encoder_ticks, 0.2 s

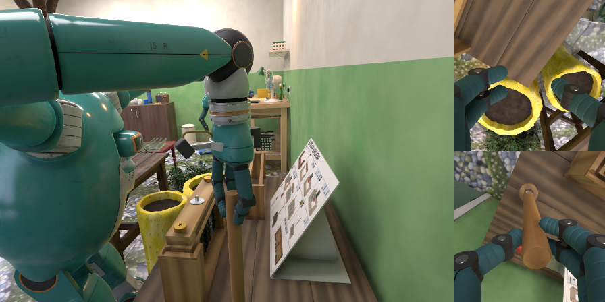R joints 97 111 -76 112 108 -89 -76, 372 -447 293, 0 0 -100, -17 99 0, 13, tips 0 -13 145, 12 18 146, -12 16 146. L joints 107 84 -82 105 -74 88 -127, 464 304 283, 0 -1 -100, -99 -16 0, 45, tips 0 32 145, 12 -30 147, -12 -31 147. Torso joints 455. Base. Camera 290 -819 504, 19 94 -28, 98 -21 -6
3152,3306,1183,3324,3280,1035,1189,13,0,-13,145,12,18,146,-12,16,146,3267,3001,1117,3240,1206,3051,608,45,0,32,145,12,-30,147,-12,-31,147,455,0,0,2048

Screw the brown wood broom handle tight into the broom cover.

3166,3305,1201,3319,3290,1005,1150,0,0,10,132,12,-2,138,-12,-4,138,3267,3002,1117,3241,1206,3051,608,45,0,32,145,12,-31,147,-12,-31,147,455,0,0,2048
